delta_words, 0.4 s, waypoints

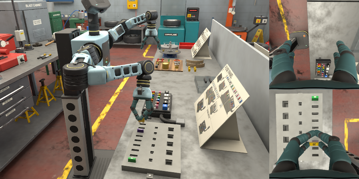R 23 493 815, -8 90 -43, -98 0 19, 0, tips 19 -2 130, 19 6 132, -19 19 131, -19 -20 130. L 116 344 1552, 0 100 0, 98 0 -19, 112, tips 19 66 131, 19 -66 131, -19 -66 131, -19 66 131. Base. Camera 1473, 0 40 92, 100 1 0

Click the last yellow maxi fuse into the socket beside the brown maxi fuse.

R right 25 down 1 away 111 tipaway 1t500526481i500458465m500459473r500539475 L right 0 tipaway 0 B500500500
